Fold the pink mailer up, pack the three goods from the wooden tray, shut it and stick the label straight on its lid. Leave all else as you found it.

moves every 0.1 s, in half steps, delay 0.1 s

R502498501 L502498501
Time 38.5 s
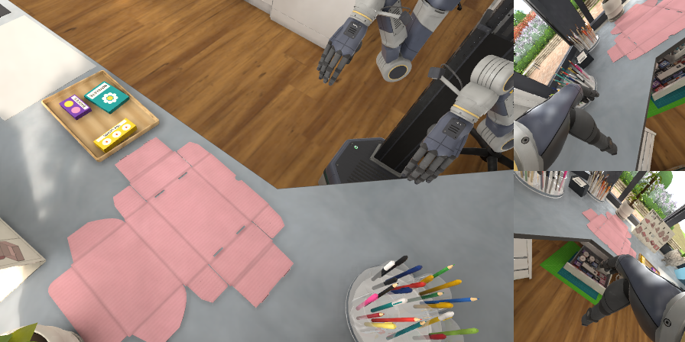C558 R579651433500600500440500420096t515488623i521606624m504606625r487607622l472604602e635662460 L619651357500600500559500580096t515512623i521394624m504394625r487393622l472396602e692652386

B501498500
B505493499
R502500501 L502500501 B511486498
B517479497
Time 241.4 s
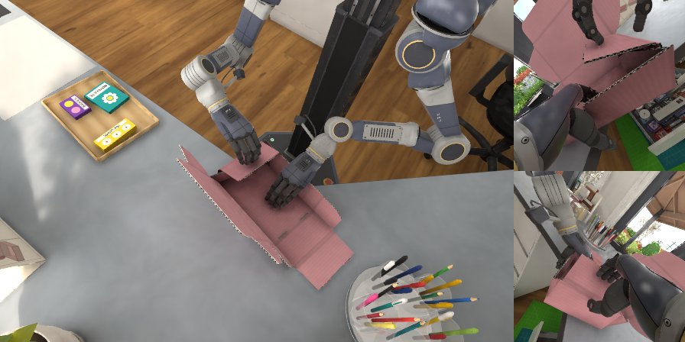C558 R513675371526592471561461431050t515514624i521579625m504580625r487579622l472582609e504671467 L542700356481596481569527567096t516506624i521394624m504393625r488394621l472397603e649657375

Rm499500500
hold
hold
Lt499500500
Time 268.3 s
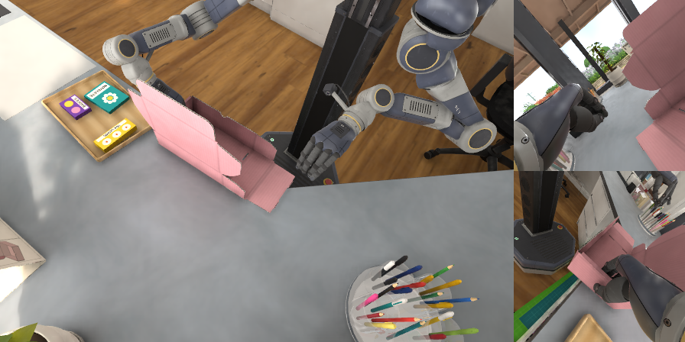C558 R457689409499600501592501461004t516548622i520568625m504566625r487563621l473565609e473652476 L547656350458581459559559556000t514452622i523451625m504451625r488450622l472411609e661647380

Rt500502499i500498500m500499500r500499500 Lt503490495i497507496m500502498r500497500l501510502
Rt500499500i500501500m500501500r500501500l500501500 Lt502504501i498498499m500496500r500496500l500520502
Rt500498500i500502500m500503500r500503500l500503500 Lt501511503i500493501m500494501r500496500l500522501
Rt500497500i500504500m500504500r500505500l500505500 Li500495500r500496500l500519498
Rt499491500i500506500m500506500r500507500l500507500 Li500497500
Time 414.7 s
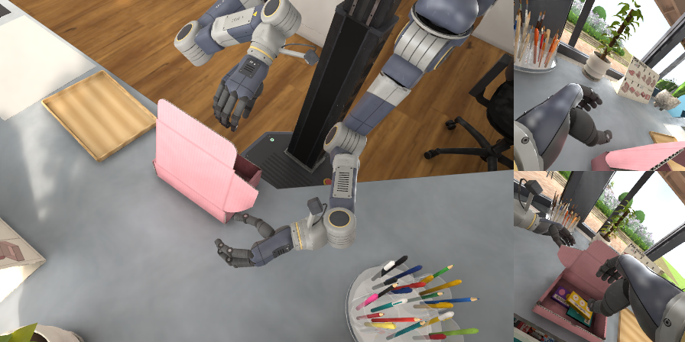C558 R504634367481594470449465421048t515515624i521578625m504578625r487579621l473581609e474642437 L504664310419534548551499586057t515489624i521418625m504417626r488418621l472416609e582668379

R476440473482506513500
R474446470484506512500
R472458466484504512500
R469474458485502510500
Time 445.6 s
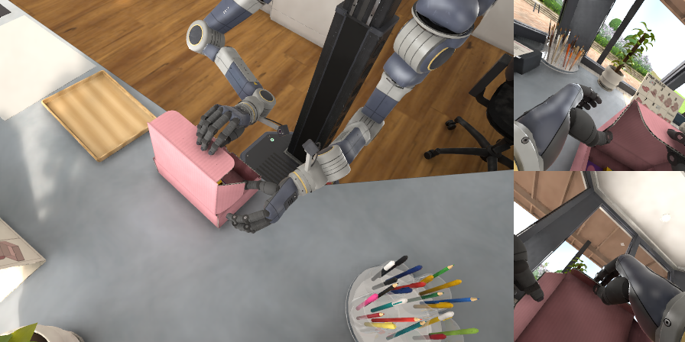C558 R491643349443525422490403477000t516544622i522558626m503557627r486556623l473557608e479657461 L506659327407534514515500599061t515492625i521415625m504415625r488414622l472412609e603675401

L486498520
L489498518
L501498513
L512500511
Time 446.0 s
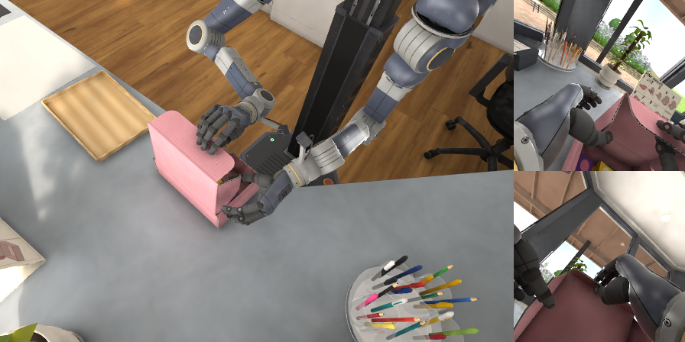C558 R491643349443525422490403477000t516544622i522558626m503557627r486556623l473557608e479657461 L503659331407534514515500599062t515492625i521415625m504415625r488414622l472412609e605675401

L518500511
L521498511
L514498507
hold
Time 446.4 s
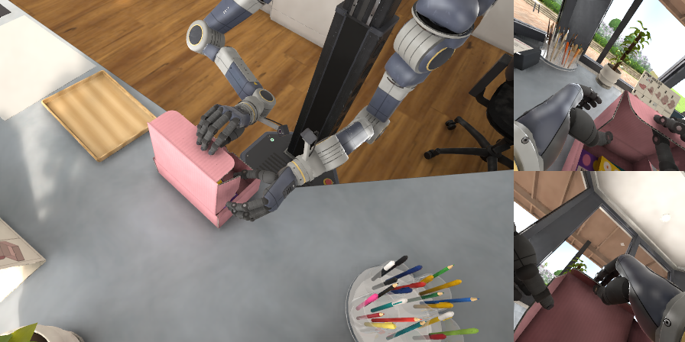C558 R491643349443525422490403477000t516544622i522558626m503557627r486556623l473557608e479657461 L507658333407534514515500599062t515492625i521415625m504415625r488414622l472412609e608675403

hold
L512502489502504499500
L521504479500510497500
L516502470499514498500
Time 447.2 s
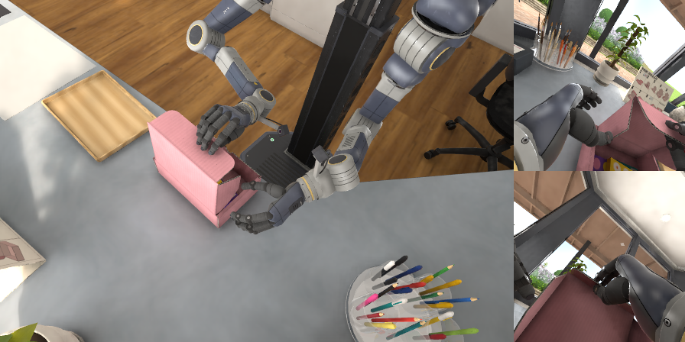C558 R491643349443525422490403477000t516545622i522558626m503557627r486556623l473557608e479657461 L508659325411535528530500595062t515492625i521415625m504415625r488414622l472412609e596674396

L473502503500510500500
L478502514
L482500516
L491500511
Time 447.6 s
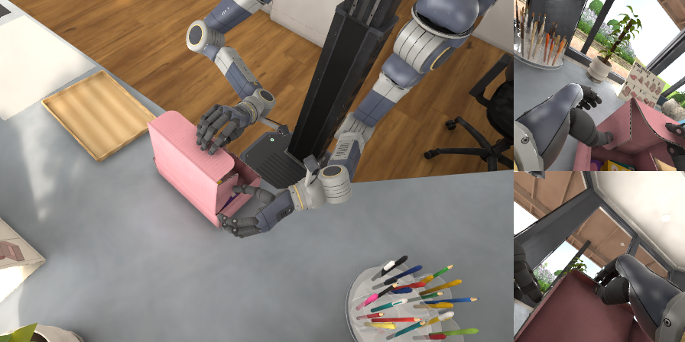C558 R491643349443525422490403477000t516545622i522558626m503557627r486556623l473557608e479657461 L503660325413535534536500593062t515492625i521415625m504415625r488414622l472412609e594674395

hold
L505502496500504500500
L512504489500508500500
L520506483500516500500
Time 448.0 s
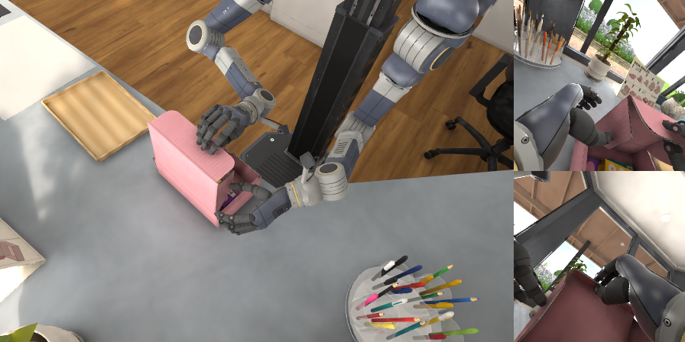C558 R491643349443525422490403477000t516545622i522558626m503557627r486556623l473557608e479657461 L503660326413535536538500592062t515492625i521415625m504415625r488414622l472412609e593673394

L524510482500522500500
L516506488500516500500
hold
hold
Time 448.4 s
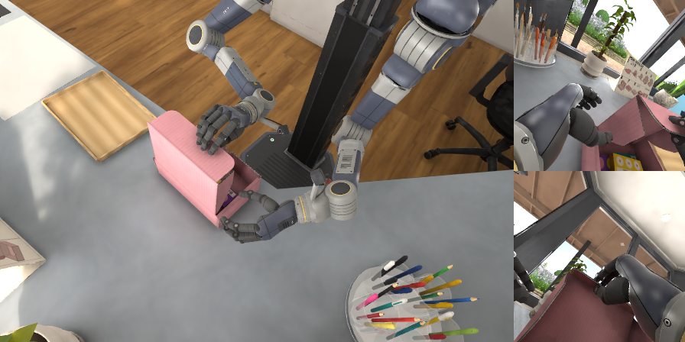C558 R491643349443525422490403477000t516545622i522558626m502557627r486556623l473557608e479657461 L507662323418535546549499587062t515492625i521415625m504415625r488414622l472412609e590672389

hold
hold
L506496510500490500500
L516494521500480500500
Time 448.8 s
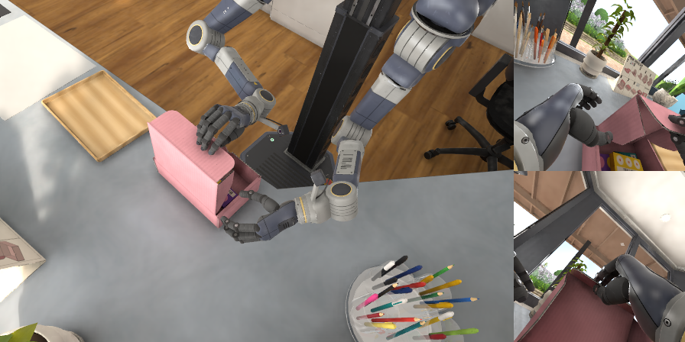C558 R491643349443525422490403477000t516545622i522558626m502557627r486556623l473557608e479657461 L508661324416535541544499590062t515492625i521415625m504415625r488414622l472412609e591673391

L519490528498476501500
L517490528498476501500
L505494527500478500500
L494496527500482500500
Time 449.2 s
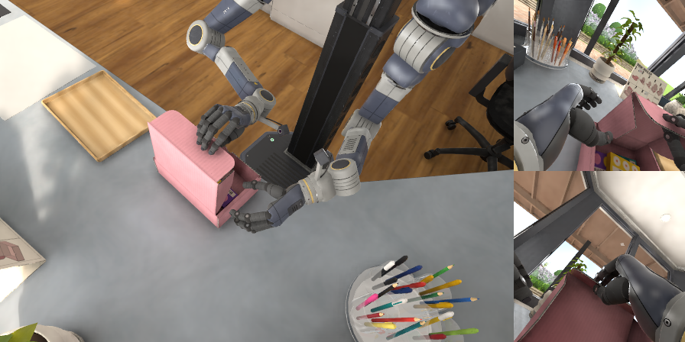C558 R491643349443525422490403477000t516545622i522558626m502557627r486556623l473557608e479657461 L510660329410535526528500596062t515492625i521415625m504415625r488414622l472412609e602675400

L488498526500482500500
L487498528501484502500
L483496523500488503500
L478498517500490500500
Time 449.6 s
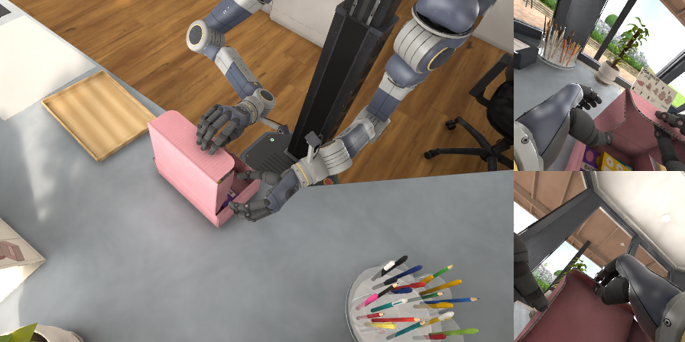C558 R491643349443525422490403477000t516545622i522558626m502557627r486556623l473557608e479657461 L507659334407534517518500598062t515492625i521415625m504415625r488414622l472412609e608675403

L473498508
L472498498
L476500494
L482500495
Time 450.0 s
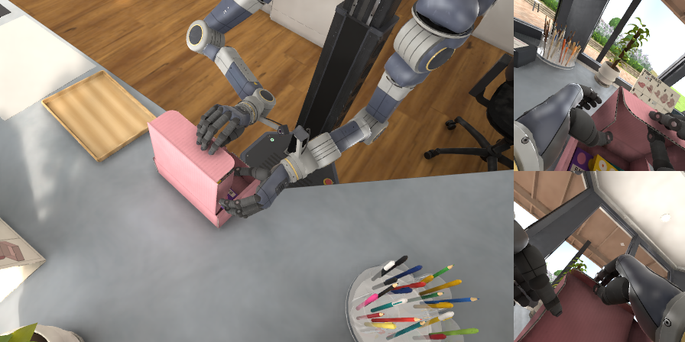C558 R491643349443525422490403477000t516545622i522558626m502557627r486556623l473557608e479657461 L501659334407534515515500599062t515492625i521415625m504415625r488414622l472412609e605675401

L493500495
L502498496
L506500495
L506500495
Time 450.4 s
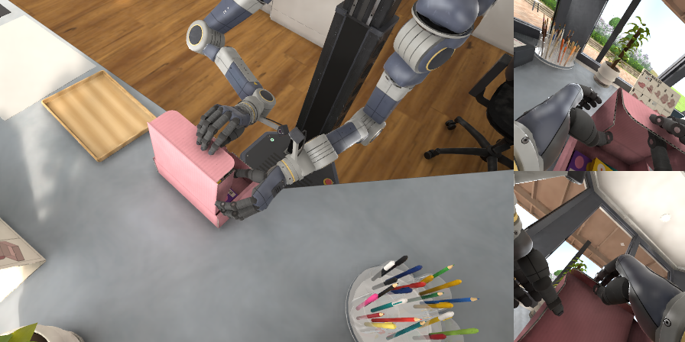C558 R491643349443525422490403477000t516545622i522558626m502557627r486556623l473557608e479657461 L500659333407534515515500599062t515492625i521415625m504415625r488414622l472412609e604675401

hold
L503500500
L507500508t500499500
L512498516
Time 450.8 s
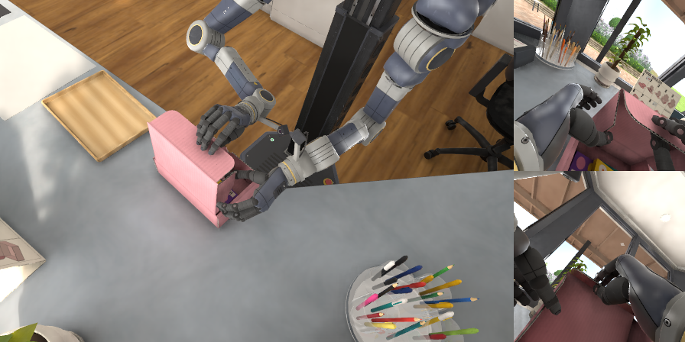C558 R491643349443525422490403477000t516545622i522558626m502557627r486556623l473557608e479657461 L501659333407534515515500599062t515492624i521415625m504415625r488414622l472412609e605675401

L516498518
L518500511
L512498505
hold
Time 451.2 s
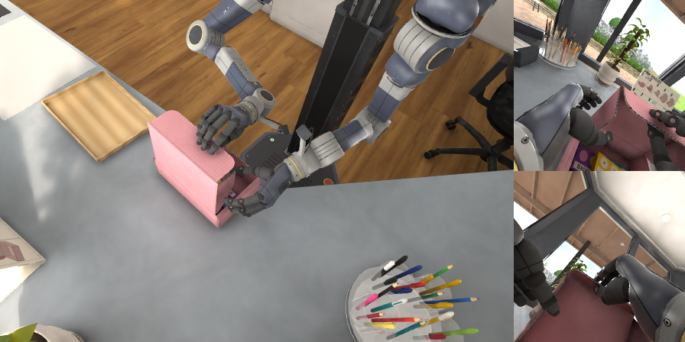C558 R491643349443525422490403477000t516545622i522558626m502557627r486556623l473557608e479657461 L505659335407534515515500599062t515492624i521415625m504415625r488414622l472412609e608675403

hold
hold
L507502486500506500500t500508500i500491500m500491500r500492500l500493498
L514502474500514500500t500517500i500483500m500483500r500487500l500487495
L518500469500518500500t500518499i500481499m500481500r500484500l499485494
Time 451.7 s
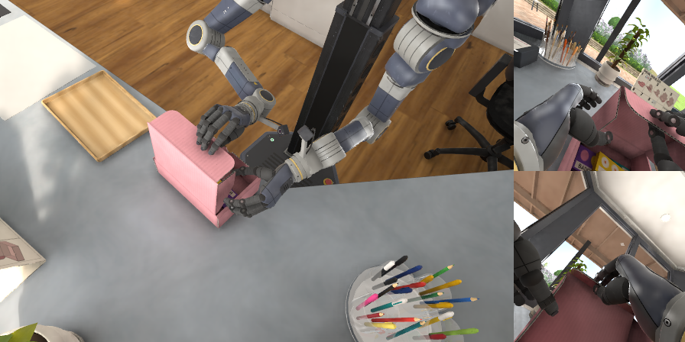C558 R491643349443525422490403477000t516545622i522558626m502557627r486556623l473557608e479657461 L506659333408534518519500598071t515496625i521410626m504410625r488410622l472408608e606675402

L515502471500520500500t500513498m500487500r500489500
L507510475500524500500r500493500l500496498
L500518479500530500500r500496500
L496520480500532500500r500497500e444492461
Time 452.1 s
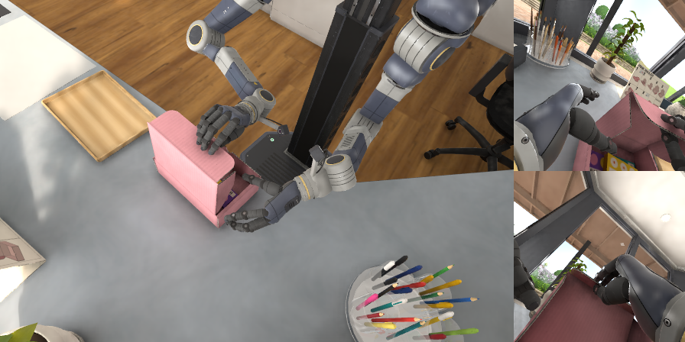C558 R491643349443525422490403477000t516545622i522558626m502557627r486556623l473557608e479657461 L508661328412534534536499593096t515512623i521396625m504394625r488395622l472397603e597674396

L494518481498534501500
L493518483497534500500
L496520480499532498500
L494528490500530500500
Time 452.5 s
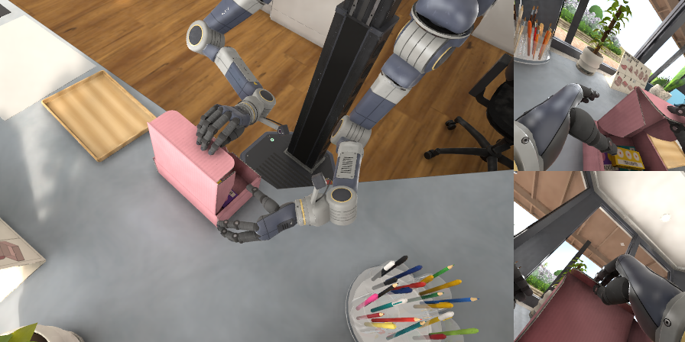C558 R491643349443525422490403477000t516545622i522558626m502557627r486556623l473557608e479657461 L507665324424534555559500581096t515512623i521396625m504394625r488393622l472396602e586671385

L489534499500528500500
L483538502499526498500
L482538500499526498500
L483536499499526498500
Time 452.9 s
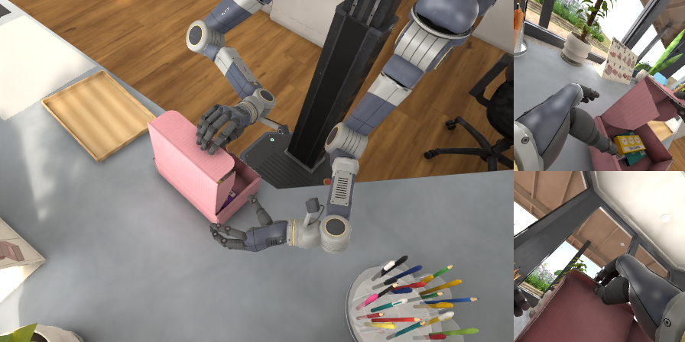C558 R491643349443525422490403477000t516545622i522558626m502557627r486556623l473557608e479657461 L505673324438534570575500566096t515512623i521396625m504394625r488393622l472396602e581666375

L486534499499526498500
L489532509500524500500
L493528517500524500500
L493524522499524498500
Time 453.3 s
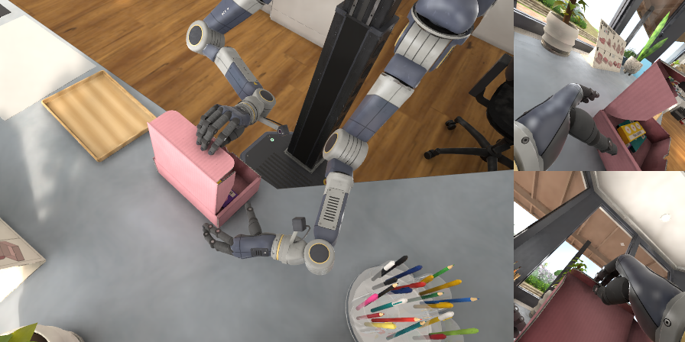C558 R491643349443525422490403477000t516545622i522558626m502557627r486557623l473557608e479657461 L502681325453534582587500550096t515512623i521396625m504394625r488393622l472396602e577660366

L493522519499522498500
L497522521
L502518520500504500500
L502510514
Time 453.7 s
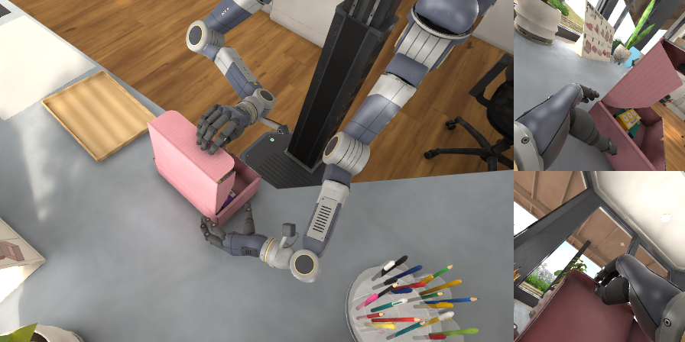C558 R491643349443525422490403477000t516545622i522558626m502557627r486557623l473557608e479657461 L502686330464534587592500538096t515512623i521396625m504394625r488393622l472396602e576658363

hold
hold
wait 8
Rt500513494i500499500m500499500r500499500
Rt499486501i500499500r500499500
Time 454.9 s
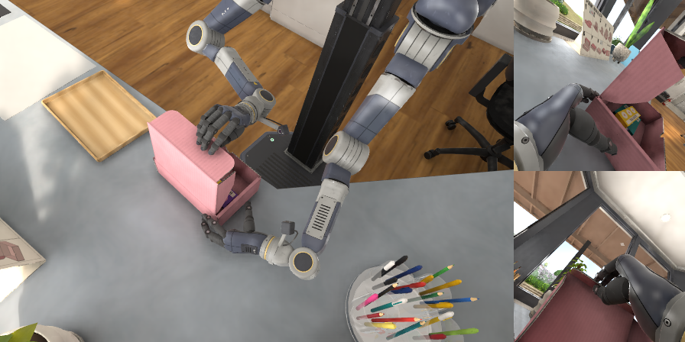C558 R491643349443525422490403477000t516545622i522559627m502558627r486557623l473557608e479657461 L502687331464534587593500538096t515512623i521396625m504394625r488393622l472396602e576658363

Rt497479503i500499500m500499500r500499500 L500498503
Rt496472504
Rt496471502r500500499
Rt496473499r500500499
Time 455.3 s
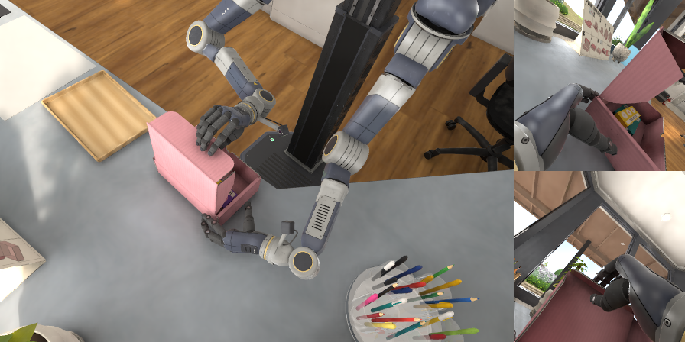C558 R491643349443525422489403477027t512517626i522559627m502559628r486557623l473557608e479657461 L502687331464534587593500538096t515512623i521396625m504394625r488393622l472396602e576658364

Rt497480498
Rt498489499
Rt499497500r500499500
hold
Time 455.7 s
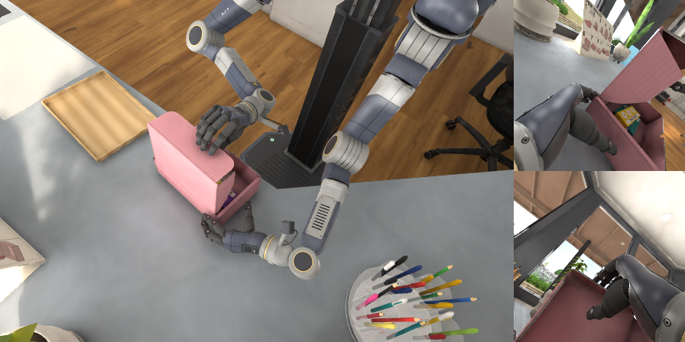C558 R491643349443525422489403476045t509499625i522559627m502558628r486557623l473557608e479657461 L502687331464534587593500538096t515512623i521396625m504394625r488393622l472396602e576658364

hold
hold
hold
hold
hold
hold
hold
hold
Rm500498499
hold
hold
hold
hold
hold
hold
hold
Rr500500501
hold
Ri500498499
Rr500499499
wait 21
R504510505505500496500
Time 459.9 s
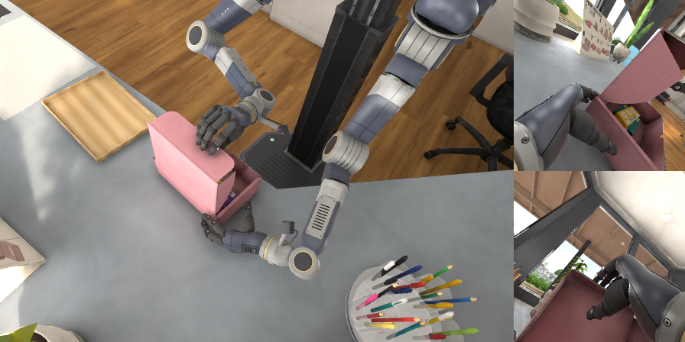C558 R491643349443525422489403476045t509499625i522559626m502558627r485557623l473557608e479657461 L502687331464534587593500538096t515512623i521396625m504394625r488393622l472396602e576658364

R509514511508500493500
R515516514509500492500
R519516518511500491500
R520520523511500491500m501497499
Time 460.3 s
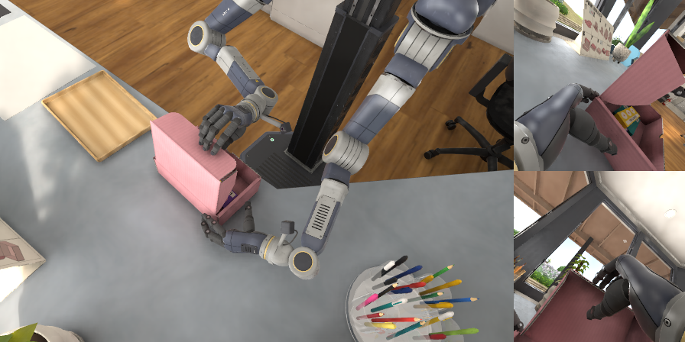C558 R493646352444532423485405472045t509499625i522559626m502559628r485557623l473557608e481659464 L502687331464534587593500538096t515512623i521396625m504394625r488393622l472396602e576658364

R520524523511500491500
R520524523512500489500i500499500m501497499 L500500500
R520524523512500489500
R520526520512500489500m500496499
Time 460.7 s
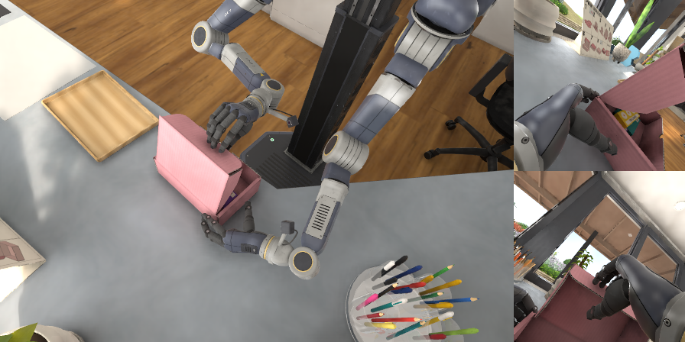C558 R498650357447541426479409465046t509499625i522558626m502562628r486556623l473557608e483661467 L502687331464534587593500538096t515512623i521396625m504394625r488393622l472396602e576658363

R517526517512500489500
R517526517512500489500
R515528517512500489500
R512528516512500489500
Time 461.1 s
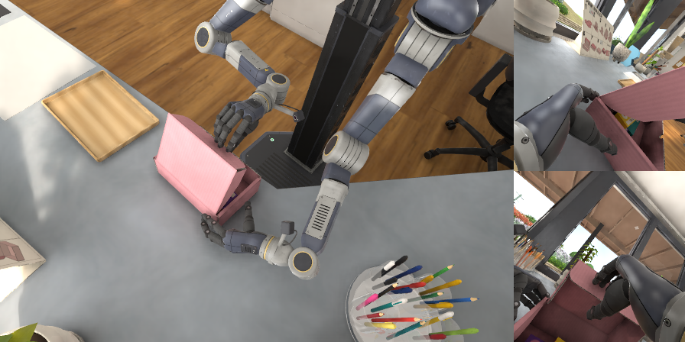C558 R502655361450550430473414458046t509499625i522558626m502561628r486556623l473557608e485662469 L502687331464534587593500538096t515512623i521396625m504394625r488393622l472396602e576658363

R512530516512500489500
R510530515511500491500
R509526513508500493500t500499500
R506514510t500498499
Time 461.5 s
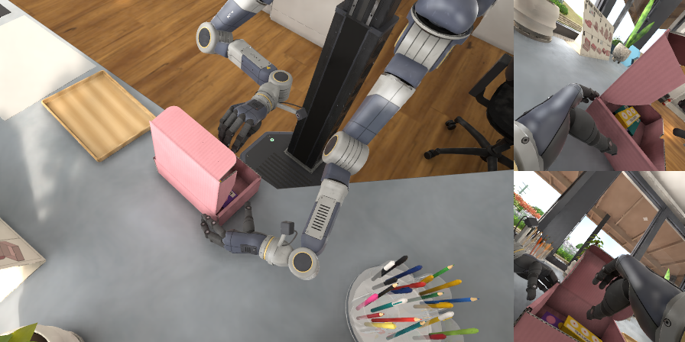C558 R504662364453559434467419451044t509499625i522558626m502557627r486556623l473557608e486662471 L502687331464534587593500538096t515512623i521396625m504394625r488393622l472396602e576658363

R504504505502500499500t500497499
hold
hold
Rt500499500
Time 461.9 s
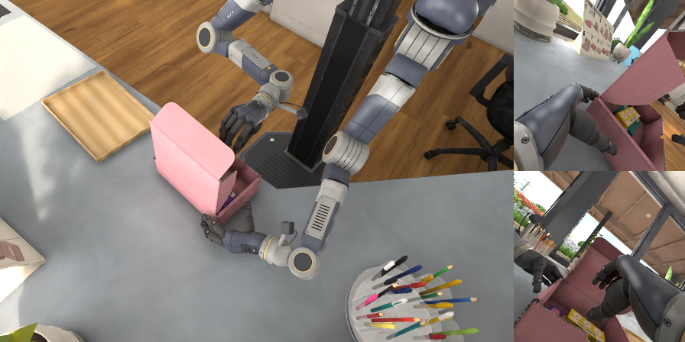C558 R505663365454560435466420450048t508495624i522558626m502557627r486556623l473557608e486663471 L502687331464534587593500538096t515512623i521396625m504394625r488393622l472396602e576658363

hold
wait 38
R504472505506504495500t505515501i499512500m501513499r501514500l499515501
R507442508514508488500t507522500i498516499m502518498r502517499l499521501
R507430508517510485500t506519500m502516499e553530467
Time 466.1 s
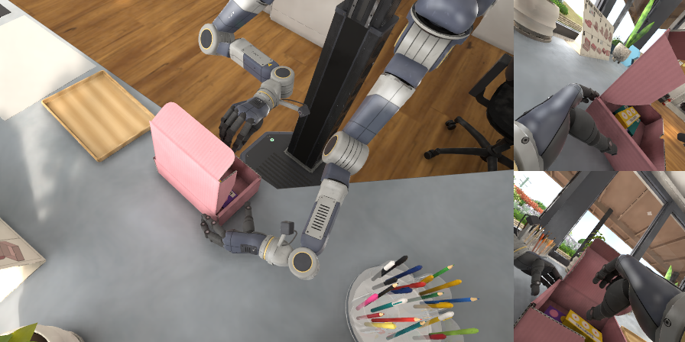C558 R505657365455566439461425447045t512507625i522567626m503568626r486567622l472569610e490665469 L502687331464534587593500538096t515512623i521396625m504394625r488393622l472396602e576658363

R502430506517510485500i499510499m501509499r501509499l500510499e535514440
R493434498518508484500i500505500r500506500e500490412
R485436489520506483500r500504500
R478434484520504483500
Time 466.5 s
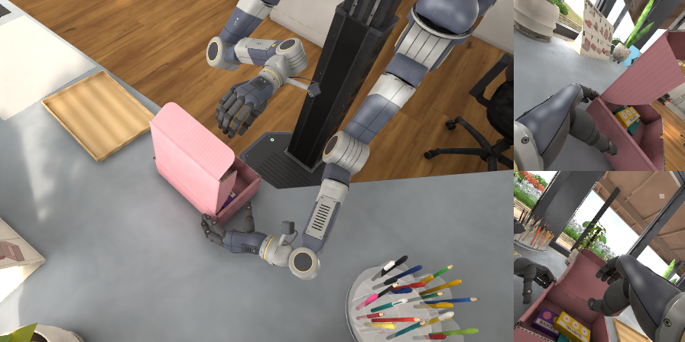C558 R503641365462581455448441438045t515517624i521576625m504577625r487577622l472579609e493664451 L502687331464534587593500538096t515512623i521396625m504394625r488393622l472396602e576658363

R473434481521502482500
R470436481523502480500
R470440481523504480500
R470456478521504482500
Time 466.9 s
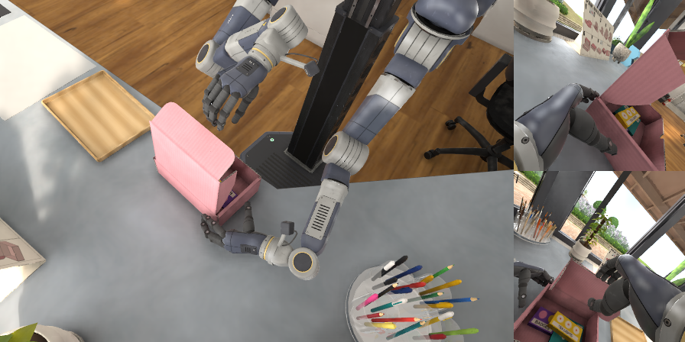C558 R498630361473591468440458432045t515517624i521576626m504577625r487577622l472579609e488651431 L502687331464534587593500538096t515512623i521396625m504394625r488393622l472396602e576658363

R470476475521502482500
R470492475523500480500
R470500475523500480500e486464478
R469504474521502479500
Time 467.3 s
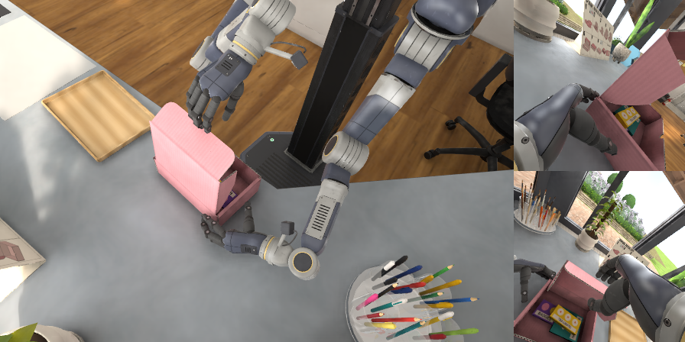C558 R492627356487598486435481426045t515517624i521576626m504577625r487577622l472579609e486641422 L502687331464534587593500538096t515512623i521396625m504394625r488393622l472396602e576658364

R468506472520502480500
R469508471521500482500
R469508471521502482500
R469508471521502482500
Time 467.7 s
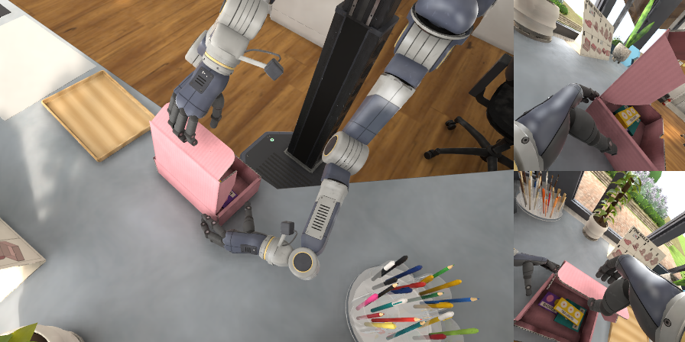C558 R485629349503600503433504426045t515517624i521576626m504577625r487577622l472579609e485634417 L502687331464534587593500538096t515512623i521396625m504394625r488393622l472396602e576658364

R472506474518500481500
R484502485511500488500
R496500498
hold
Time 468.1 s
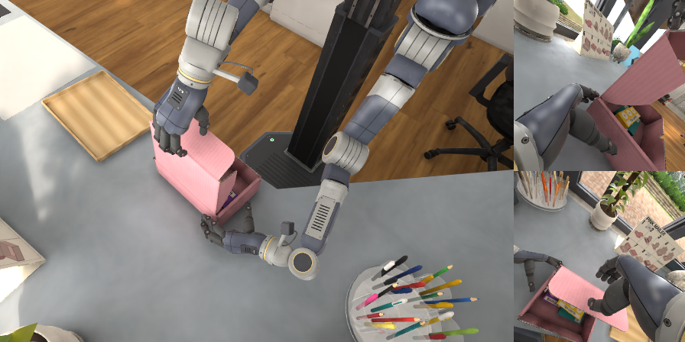C558 R482630346512598513434518427045t515517624i521576626m504577625r487577622l472579609e485629414 L502687331464534587593500538096t515512623i521396625m504394625r488393622l472396602e576658364

hold
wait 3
R500500503
hold
hold
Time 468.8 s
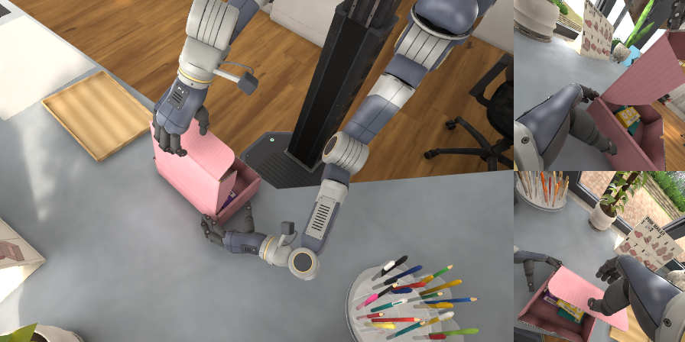C558 R482631346512599512434517427045t515517624i521576626m504577625r487577622l472579609e485629415 L502687331464534587593500538096t515512623i521396625m504394625r488393622l472396602e576658364

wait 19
R500510500
R500520497
R504522502
R507518508
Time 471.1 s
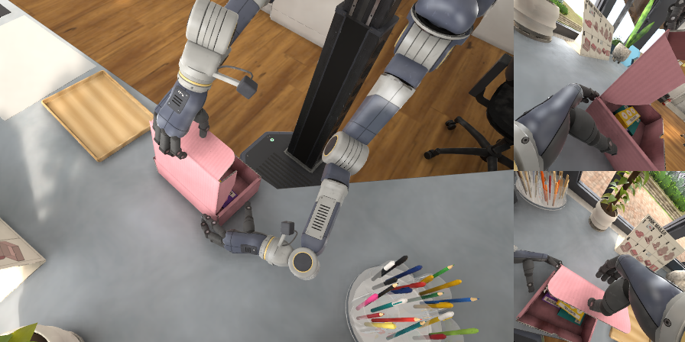C558 R482634345512598513434517427045t515517624i521576626m504577625r487577622l472579609e485631415 L502687331464534587593500538096t515512623i521396625m504394625r488393622l472396602e576658364

R508518509
R507520508
R504522505e498510510
R501524502
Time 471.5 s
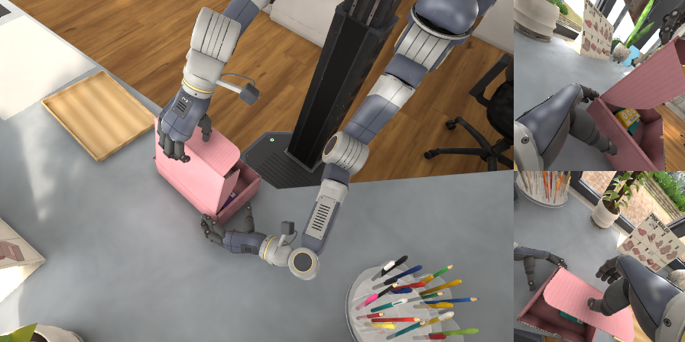C558 R483638347512599512434517427045t515517624i521576626m504577625r487577622l472579609e486635418 L502687331464534587593500538096t515512623i521396625m504394625r488393622l472396602e576658364

R500524500
R497522500
R497514500
Rt500503500
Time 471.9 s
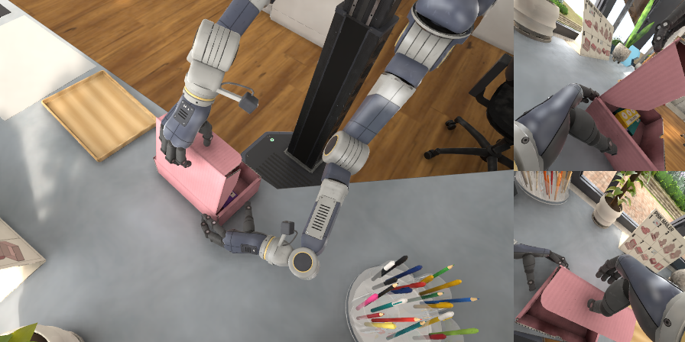C558 R483643346512598513434518427047t515514625i521576626m504577625r487577622l472579609e486637419 L502687331464534587593500538096t515512623i521396625m504394625r488393622l472396602e576658363

Rt500504500
hold
Rt500505500
hold
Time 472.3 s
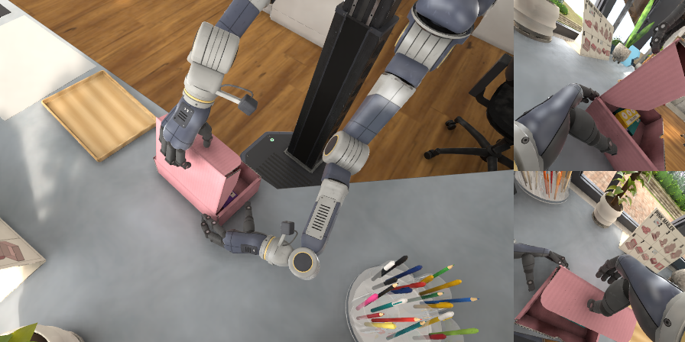C558 R483643346512598513434518427047t515515625i521576626m504577625r487577622l472579609e486637419 L502687331464534587593500538096t515512623i521396625m504394625r488393622l472396602e576658363

Rt501506499
hold
hold
hold
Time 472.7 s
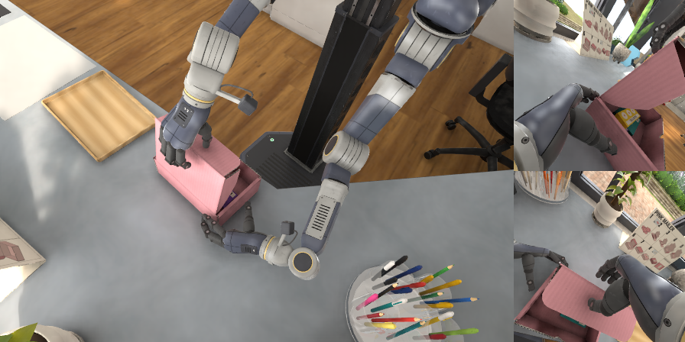C558 R483643346512598513434518427044t515517624i521576626m504577625r487577622l472579609e486637419 L502687331464534587593500538096t515512623i521396625m504394625r488393622l472396602e576658363

hold
hold
hold
hold
hold
Rt501503500
hold
hold
Rt501503501
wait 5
Rt501503499
R501502504
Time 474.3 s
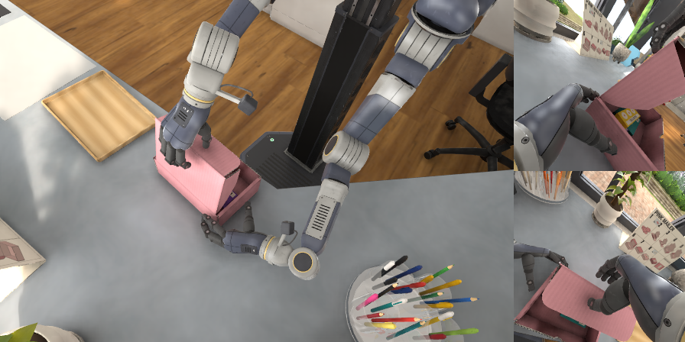C558 R483643346512598513434518427044t515517625i521576626m504577625r487577622l472579609e486637419 L502687331464534587593500538096t515512623i521396625m504394625r488393622l472396602e576658363

R508504512494502508500
R516506521488502513500
R520510523485500513500
R520512523483498515500t500502500
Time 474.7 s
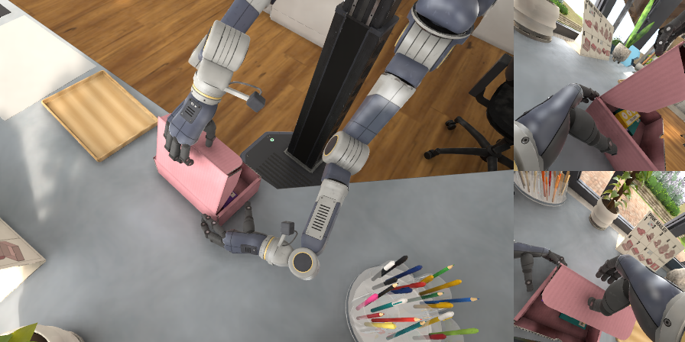C558 R485644349505600505432507427044t515518624i521576626m504577625r487577622l472579609e487642423 L502687331464534587593500538096t515512623i521396625m504394625r488393622l472396602e576658363

R520514523483500515500
R520516523483500515500
R520518520485500516500t500501500
R520518520485500516500
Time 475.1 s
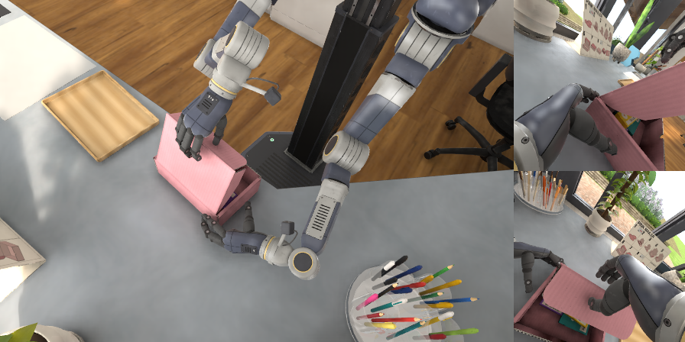C558 R489647353493600493433490427043t515518624i521576626m504577625r487577622l472579609e489651430 L502687331464534587593500538096t515512623i521396625m504394625r488393622l472396602e576658363

R518520521483500515500
R518522521485500513500t501500500
R516522521485500513500e511534543
R513522518485500513500
